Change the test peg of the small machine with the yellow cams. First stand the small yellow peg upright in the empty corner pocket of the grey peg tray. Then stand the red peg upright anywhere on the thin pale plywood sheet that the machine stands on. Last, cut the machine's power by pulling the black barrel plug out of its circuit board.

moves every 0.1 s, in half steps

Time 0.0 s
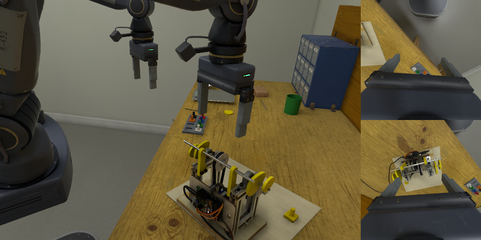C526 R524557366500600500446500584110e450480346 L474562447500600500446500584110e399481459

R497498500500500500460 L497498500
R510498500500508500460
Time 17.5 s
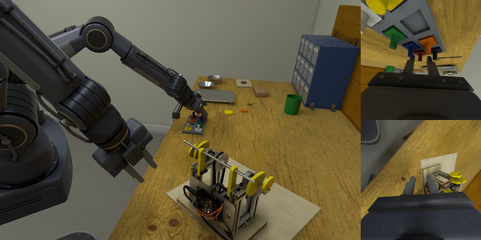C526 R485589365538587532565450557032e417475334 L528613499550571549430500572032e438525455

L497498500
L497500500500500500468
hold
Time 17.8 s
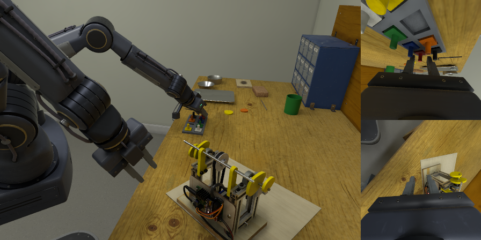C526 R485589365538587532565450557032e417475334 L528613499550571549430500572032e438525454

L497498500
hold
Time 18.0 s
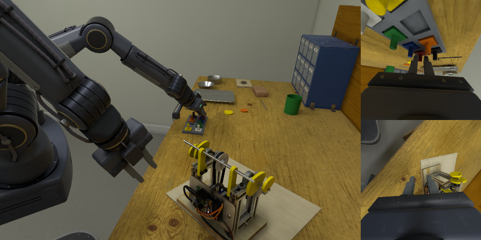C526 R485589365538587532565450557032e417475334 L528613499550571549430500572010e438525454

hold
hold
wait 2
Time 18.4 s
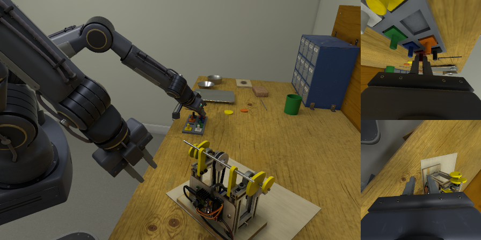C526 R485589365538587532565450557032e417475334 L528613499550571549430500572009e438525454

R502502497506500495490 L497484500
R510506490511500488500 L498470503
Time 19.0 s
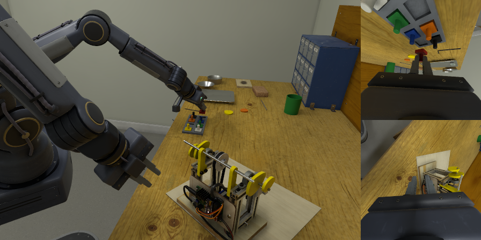C526 R489591362547578541559438551022e421478329 L528605499550571549430500572009e435519455

R516506485511500486500e499536432 L500456480
R519508482512500484500 L501462468500508500500
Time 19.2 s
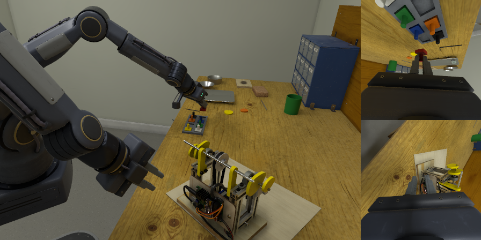C526 R491592360551574544556433549022e422481323 L529601496551571549431500572009e434516455

R524512478517500480500 L506476442500522500500
R529516475521500476500 L512488418500534500500
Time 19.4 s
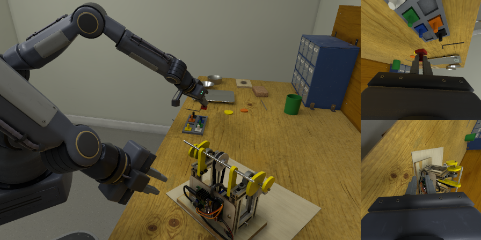C526 R493593358555568549551426545022e419490310 L530598491554571545436500577009e433514454

R532520474522500474500 L513496410500540500500
R529520479522500474500 L514500408500540500500
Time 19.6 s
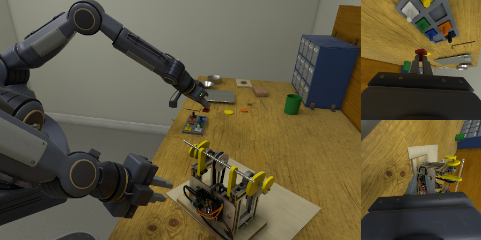C526 R497595355561558554544418538022e415504297 L531597481560571537447500585009e432512453

R523514490522500474500 L514502412498538499500
R520510497523502473500 L514502408498540499500
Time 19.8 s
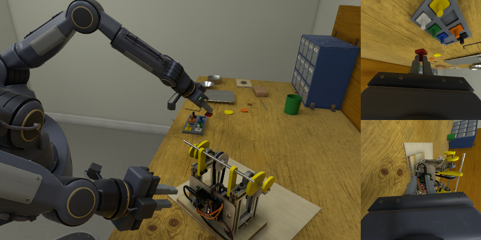C526 R500597354566548558536412531022e412517289 L533598472564571529459500591009e431511452

R516506509523502473500e471626453 L511502406500540500500
R512504517522500474500e477620467 L510502404500538500500
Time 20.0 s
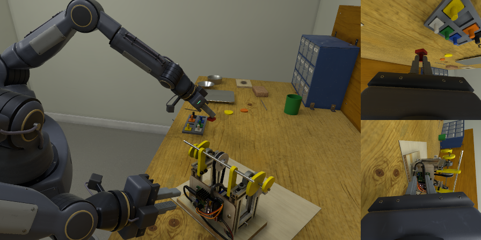C526 R502598354570536561527407523022e408530284 L535598463568571519473500596009e431511452

R507504523522500474500e481620478 L508502403498538499500
R504502521517500478500 L508502406498540499500
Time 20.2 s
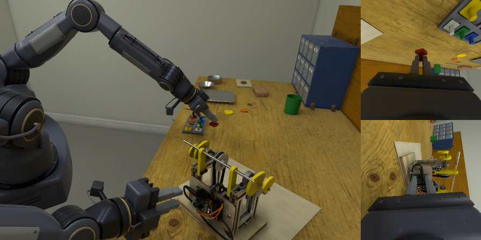C526 R503599357573524564518403516022e406543281 L536599452570571510486500599009e431511453

R499498512510500487500 L508498406500540500500
L510500404500540500500
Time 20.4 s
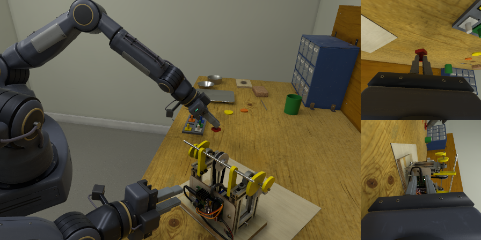C526 R503599358574517565513402512022e405549280 L537599443571571500500500600009e432513456

R497498500 L510500404498540499500
L507502408498540499500
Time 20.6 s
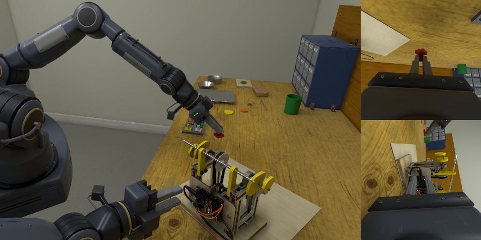C526 R503599358574517565513401511022e405549280 L538599433570571490514500599009e434517460

L506502409500538500500
L504504408500538500500
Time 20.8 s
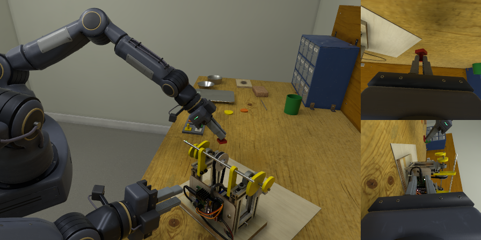C526 R503599358574517565513401511022e405549280 L539600423568571481527500596009e436522463

L504508408500540500500
L504520422498532499500
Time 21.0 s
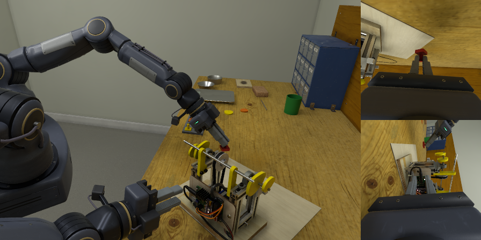C526 R503599358574517565513402511022e405549280 L540600414564571472540500591009e438529464

L503544437498520499500
L501556458e517558478
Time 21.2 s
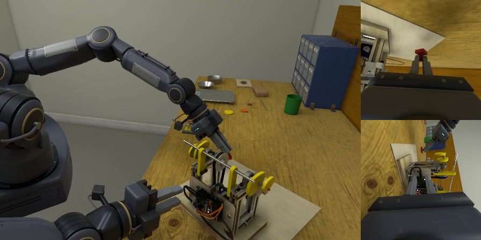C526 R503599358574517565513402511022e405549280 L541605407562571466548500588009e440535463

L499548482e510542487
R497498500 L497532498e505524494
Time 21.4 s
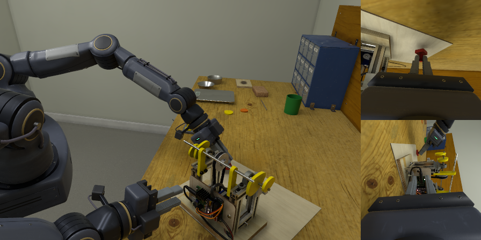C526 R503599358574517565513402511022e405549280 L541610404562571466548500588009e441540461

L497522500
L498516499
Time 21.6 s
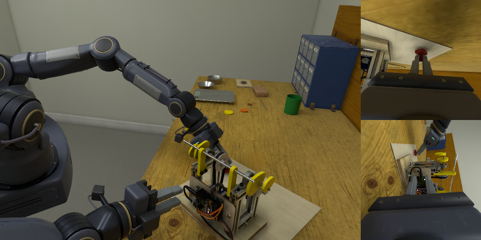C526 R503599358574517565513402511022e405549281 L541613404562571466548500588009e441542461

hold
L497502500
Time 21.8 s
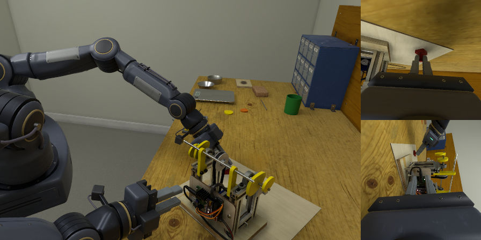C526 R503599358574517565513402511022e405549281 L541614404562570466548500588009e441542460

hold
hold
L497498500
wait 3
L497498500500500500523
hold
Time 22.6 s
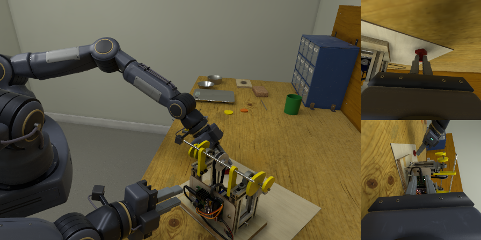C526 R503599358574517565513402511022e405549281 L541614404562571466548500588009e441542460

hold
hold
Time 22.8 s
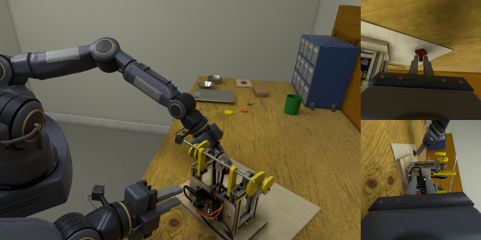C526 R503599358574517565513402511022e405549281 L541614404562571466548500588020e441542460

hold
hold
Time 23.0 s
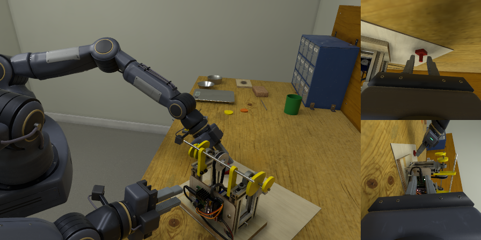C526 R503599358574517565513402511022e405549281 L541614404562571466548500588032e441542460

hold
hold
L500476500
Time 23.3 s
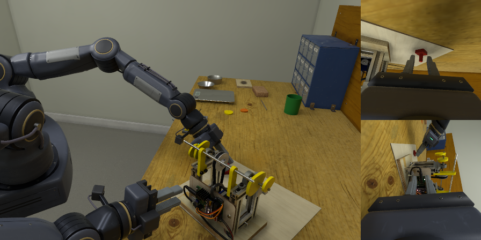C526 R503599358574517565513402511022e405549281 L541613404562571466548500588032e441542460

R499498502 L500452500500500500528
R507502508 L485428504
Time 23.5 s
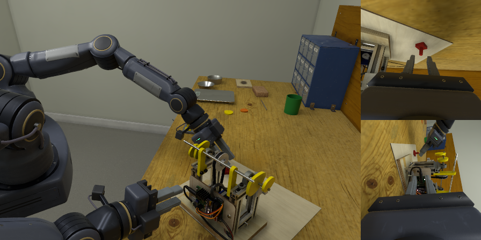C526 R503599358574517565513402511022e405549281 L541608404562571466548500588032e441540461

R516506515500498500500 L463420509
R521506519 L436422514
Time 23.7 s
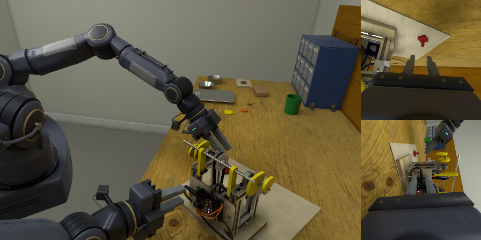C526 R506600360574517565513402511022e407551280 L537599405562571466548500588037e439532463

R518502519 L415434516
R517500518 L406444519
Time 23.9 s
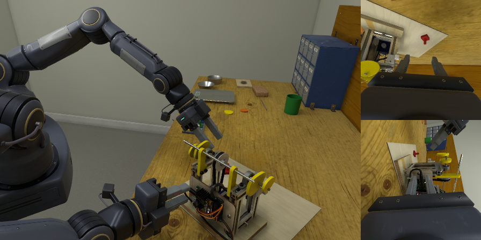C526 R508600362574517566513401511022e409555280 L527593407562570466548500588060e434520466

R515500514 L414454520
R513500510 L434468518
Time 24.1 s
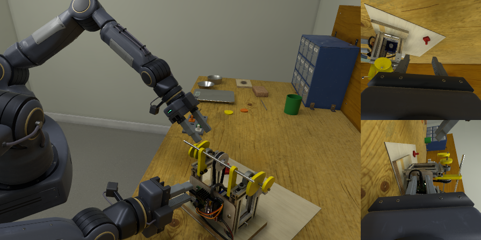C526 R510601363574517566513402511022e411558280 L520588409562570466548500588060e428510468

R508500509 L452476514
L472488507
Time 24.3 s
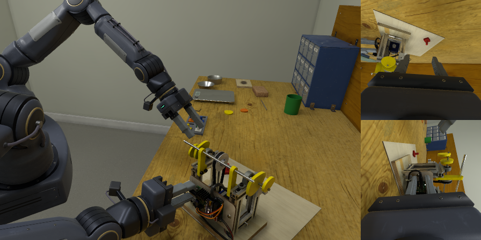C526 R511601364574517565513401511022e412559280 L515586410562571466548500588060e424505468

hold
hold
R497498500500500500478
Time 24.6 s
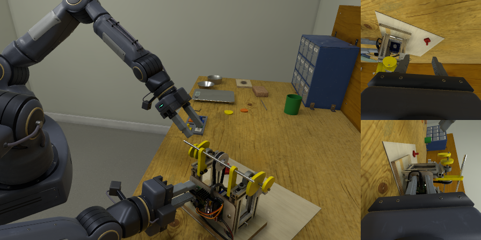C526 R511601364574517565513402511022e412560280 L515586410562571466548500588060e424504469

hold
hold
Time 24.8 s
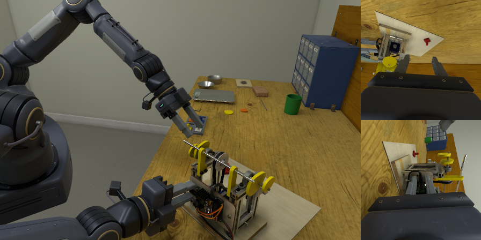C526 R511601364574517565513402511018e412560280 L515586410562571466548500588060e424504469

hold
hold
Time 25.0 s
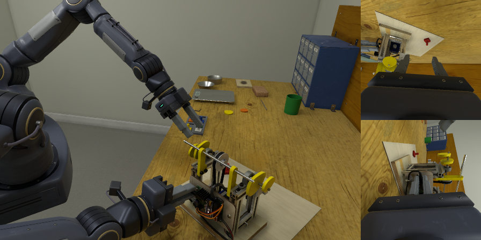C526 R511601364574517565513402511009e412560280 L515586410562571466548500588060e424504469

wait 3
R496500505
R493500510
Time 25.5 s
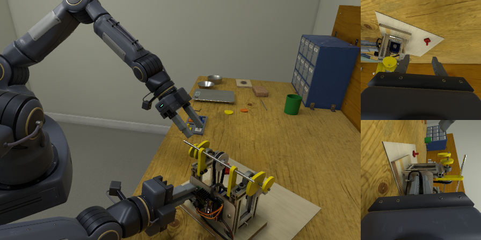C526 R511601364574517565513401511009e411560280 L515586410562571466548500588060e424504469

R489500514
R488500516
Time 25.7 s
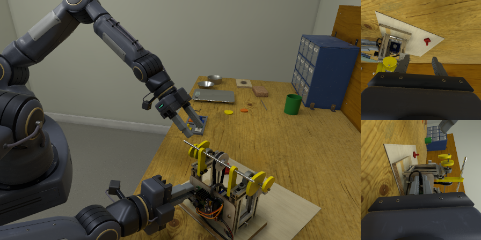C526 R510601365574517565513402511009e410562280 L515586410562571466548500588060e424504469

R490498513
hold
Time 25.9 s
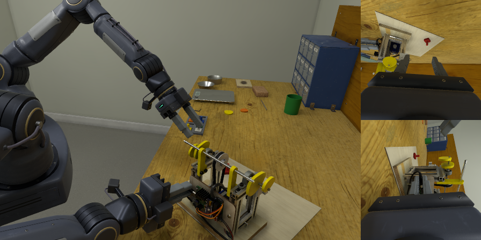C526 R509601366574518565513402512009e409565281 L515586410562571466548500588060e424504469

hold
hold
R490500503
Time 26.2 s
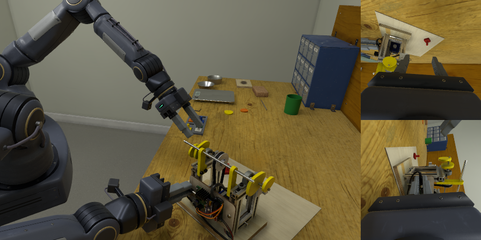C526 R509601366574518565513402512009e409565281 L515586410562571466548500588060e424504469

R483506500
R478512499
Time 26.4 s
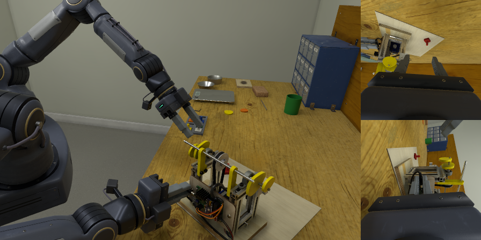C526 R508602366574518565513402512009e408565281 L515586410562571466548500588060e424504469

R479514501
R480514503
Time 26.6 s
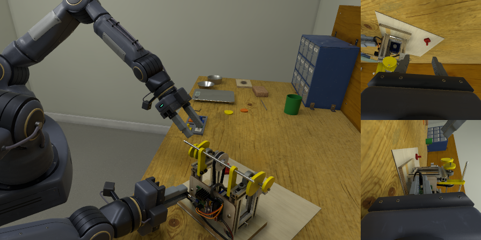C526 R506604366574517565513402512009e406566281 L515586410562571466548500588060e424504469

R486512502500498500525
R490508503
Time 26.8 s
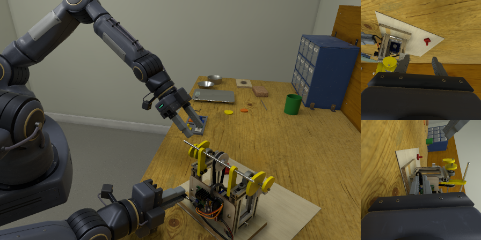C526 R505605366574517565513402512009e405566281 L515586410562571466548500588060e424504469

hold
hold
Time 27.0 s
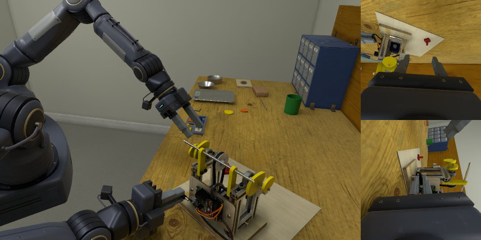C526 R505606366574517565513402512010e406566281 L515586410562571466548500588060e424504469

hold
hold
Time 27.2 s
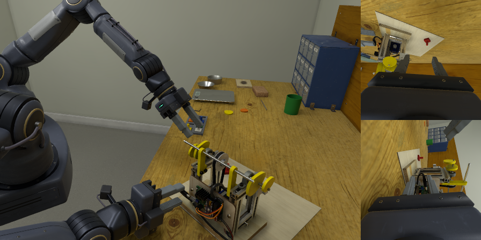C526 R504606366573517566513402512034e406566281 L515586410562571466548500588060e424504469

R496498499
R483496490
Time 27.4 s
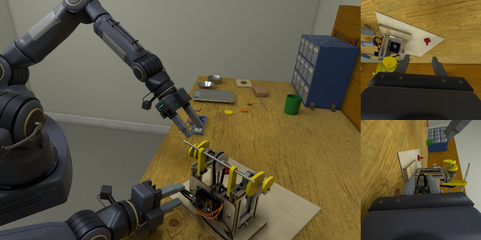C526 R504606366573518566513402512034e406566281 L515586410562571466548500588060e424504469

R469490479499500502526
R458478466494500505500e478402499 Le500500500
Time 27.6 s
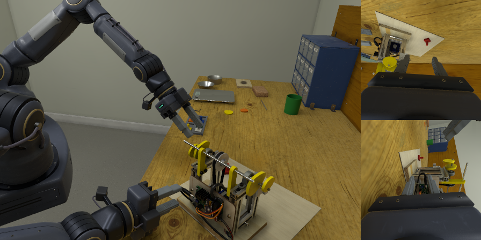C526 R501605364573518566513402512034e404561281 L515586410562571466548500588060e424504469

R456466462489500512500e485366506
R457458460484500518500e491334521
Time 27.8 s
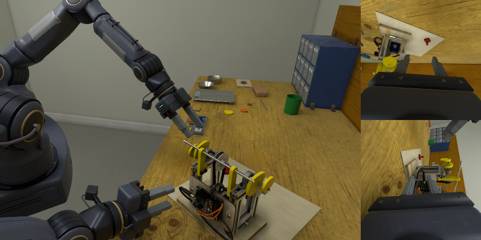C526 R497602360573523565517403516034e402548281 L515586410562571466548500588060e424504469

R462454464481500521500e500322540
R469462474484500518500e507350548
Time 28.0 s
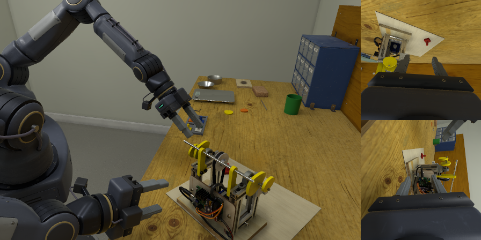C526 R493597356570533563525406522060e401529285 L515587410562571466548500588060e424504469

R478474486489500512500
R486484492495500506500
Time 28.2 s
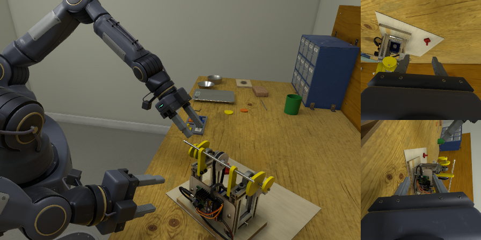C526 R491595354569539561529408526060e402517289 L515586410562571466548500588060e424504469

hold
R497496498
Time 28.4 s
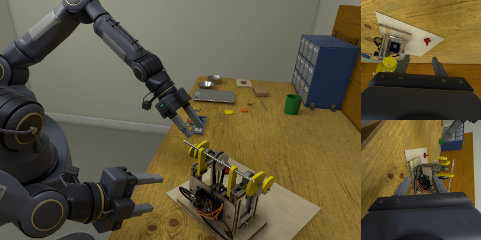C526 R490594354568541561531409527060e402514291 L515586410562571466548500588060e424504469

hold
hold
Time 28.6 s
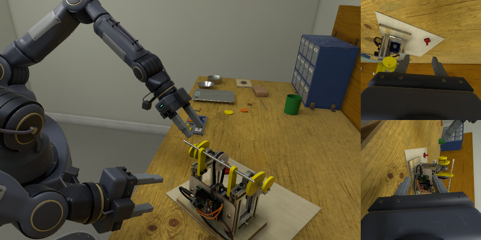C526 R490594353568541561530409527060e402514291 L515586410562571466548500588060e424504469

hold
hold
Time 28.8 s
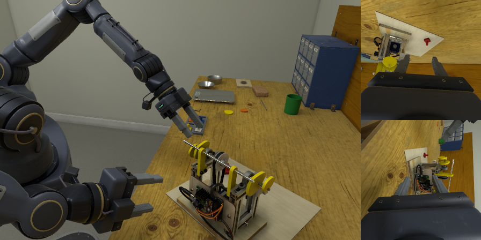C526 R490594353568540561530409527060e402514291 L515586410562571466548500588060e424504469

hold
hold
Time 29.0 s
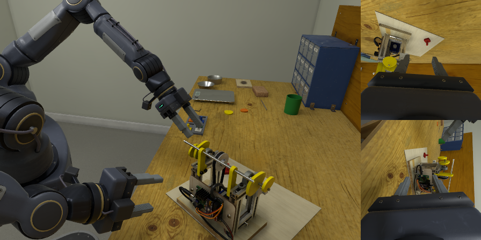C526 R490594353568540561530409527060e402514291 L515586410562571466548500588060e424504469

hold
hold
